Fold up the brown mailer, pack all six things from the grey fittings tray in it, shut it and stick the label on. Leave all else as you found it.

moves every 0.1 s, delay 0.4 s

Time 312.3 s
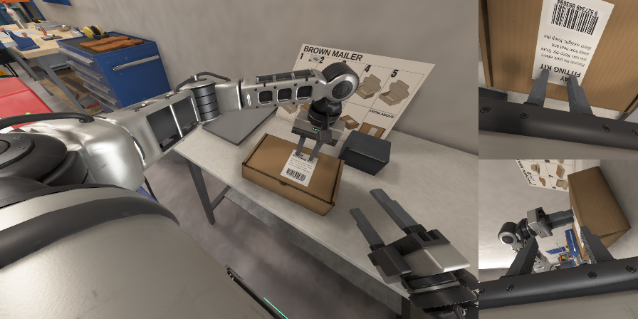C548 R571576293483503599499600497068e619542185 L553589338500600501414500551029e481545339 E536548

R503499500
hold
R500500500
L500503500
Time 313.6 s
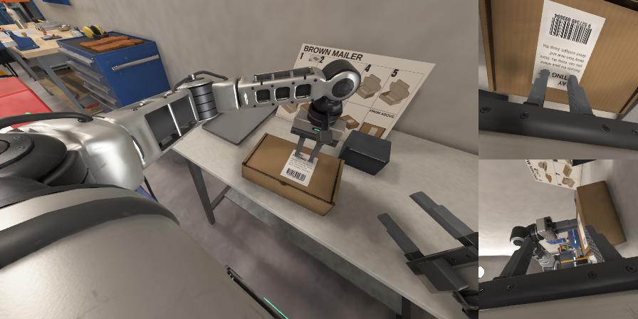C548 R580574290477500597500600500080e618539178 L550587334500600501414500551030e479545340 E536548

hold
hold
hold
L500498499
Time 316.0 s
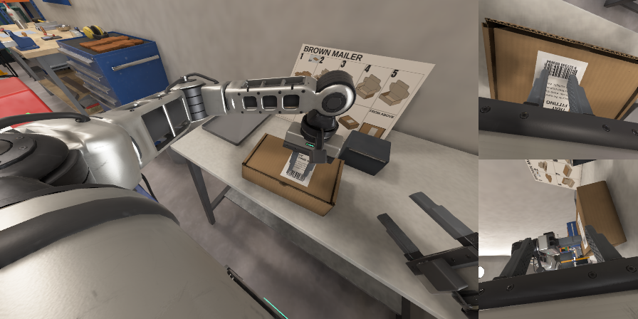C548 R580574290477500597500600500080e618539178 L543588321500600501414500551030e475545341 E536548

L500502500
hold
hold
hold
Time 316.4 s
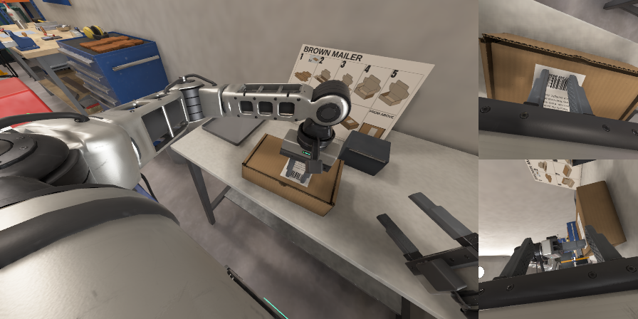C548 R580575290477500597500600500080e618539178 L541590319500600501414500551030e474546341 E536548

L501502501
L501502503
L502502505
L503502506
L503502506500500500500
L502502505
L502502504
hold
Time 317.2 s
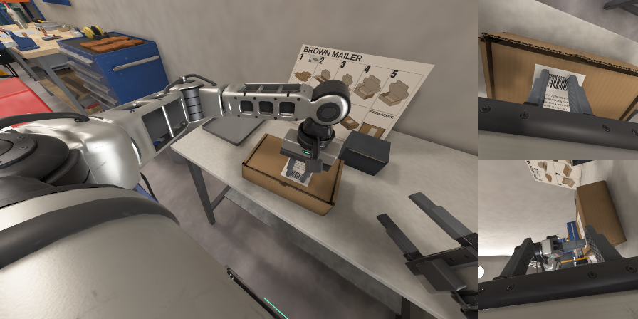C548 R580574290477500597500600500080e618539178 L542590320500600500414500551030e474546341 E536548

hold
hold
L500502500
L499501499
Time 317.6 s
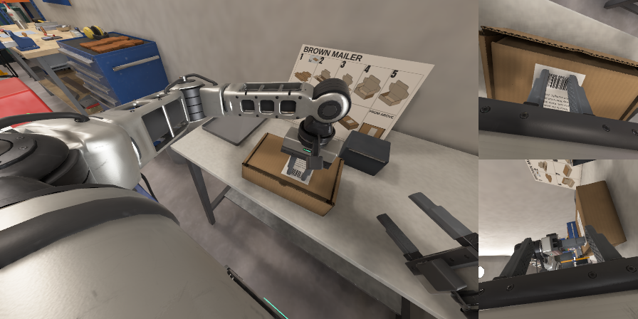C548 R580574290477500597500600500080e618539178 L543590321500600500414500551030e474546341 E536548

L498501497
L497501495
L497501494
L497501495
hold
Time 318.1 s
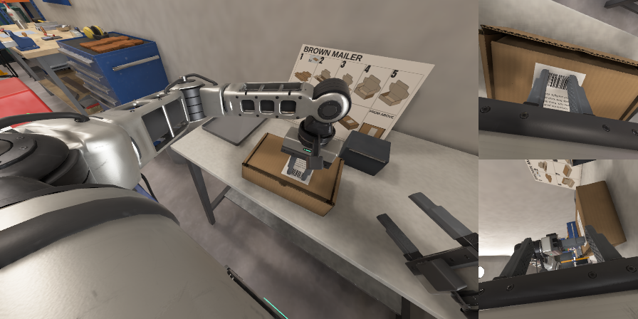C548 R580575290477500597500600500080e618539178 L542590320500600500414500551030e474546341 E536548

hold
hold
L500498500
L500495500
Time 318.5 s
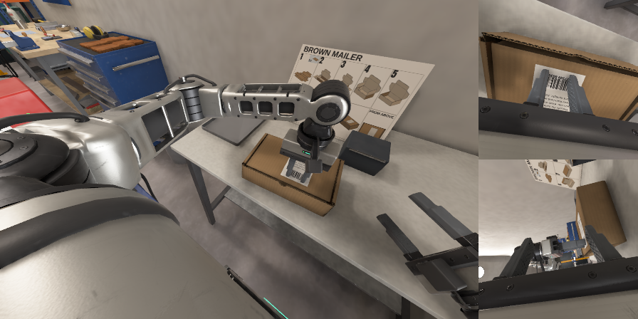C548 R580574290477500597500600500080e618539178 L541590319500600500414500551030e474546341 E536548

L500490500
L500487500500500500504
L499485501e500488503
L496483503500500500507
L489479507e488480505
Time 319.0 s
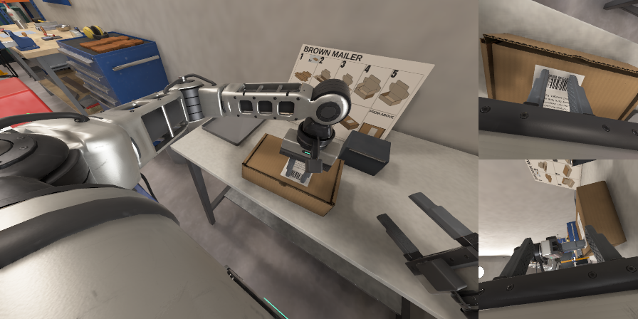C548 R580574290477500597500600500080e618539178 L541589319500600500414500551030e474545341 E536548

L481476510500500500507e479473506
L475476513
L472477515499500500508
L471481516
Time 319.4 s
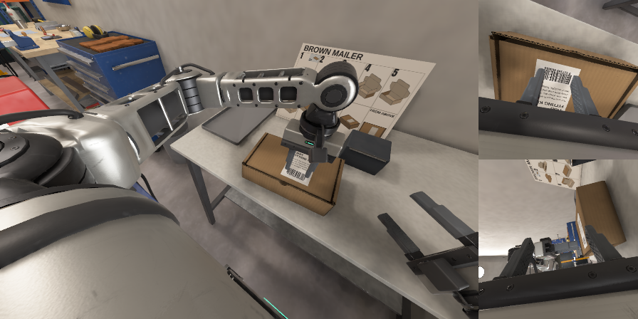C548 R580574290477500597500600500080e617539178 L540581319500600500414500551041e472538343 E536548

L470485517500500501508
L465489520
L459490523500500500508e456494495
L456491524500500500500
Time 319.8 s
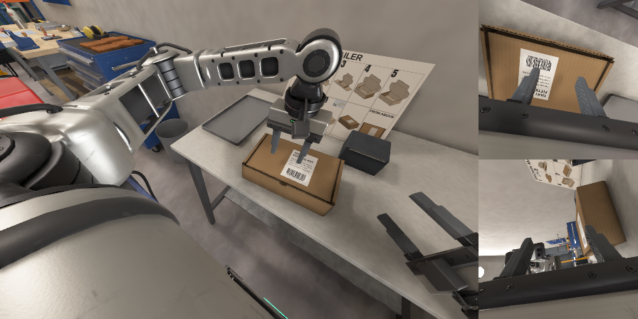C548 R580574290477500597500600500080e618539178 L529572325501600500414501551056e459532344 E536548

L457492525500500500508
L459494524
L462495522500500501508
L469496517
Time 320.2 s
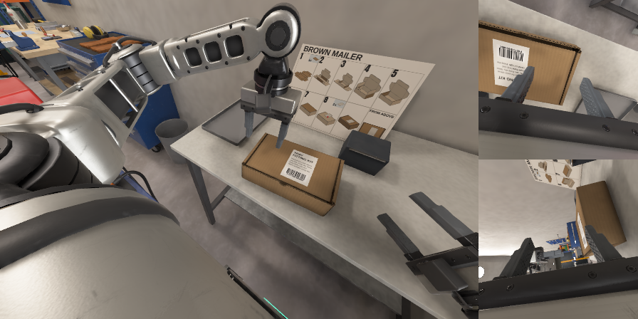C548 R580574290477500597500600500080e618539178 L514567334501600500414501551072e442530342 E536548

L478498513
L488499507
hold
hold
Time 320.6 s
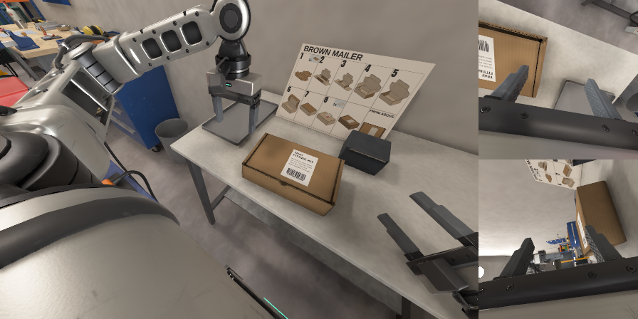C548 R580574290477500597500600500080e618539178 L497564344500600500414500551088e427530337 E536548

hold
hold
hold
hold
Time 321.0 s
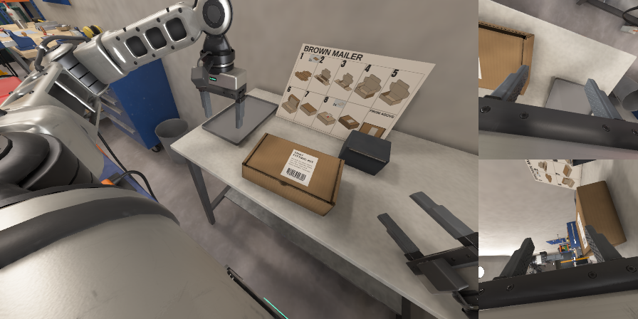C548 R580574290477500597500600500080e618539178 L492563347500600500414500551088e424530336 E536548

hold
hold
hold
hold
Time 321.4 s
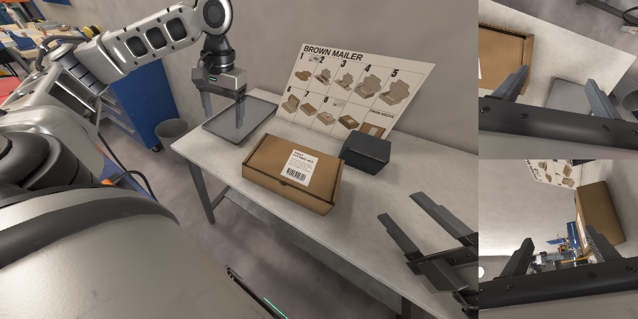C548 R580574290477500597500600500080e618539178 L492563347500600500414500551088e424530336 E536548

hold
hold
hold
hold
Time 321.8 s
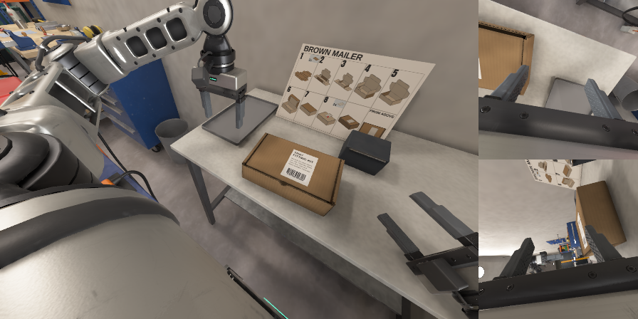C548 R580574290477500597500600500080e618539178 L492563347500600500414500551088e424530336 E536548

hold
hold
hold
hold
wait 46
done
